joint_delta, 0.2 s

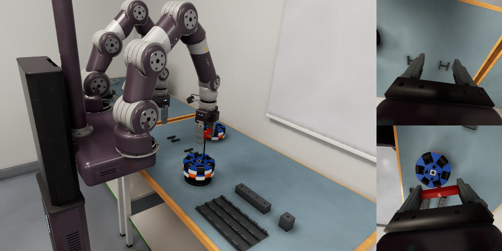R joints -12 14 25 111 0 30 79, 386 -121 192, 0 0 -100, 93 38 0, 83. L joints 0 24 10 129 0 18 0, 356 187 163, -1 0 -100, 1 100 0, 70. Torso joints 774. Base. Camera -246 -859 669, 54 73 -41, 81 -58 4

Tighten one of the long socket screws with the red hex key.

R500499500498499504206490 L500501500499500500500500 B500500500
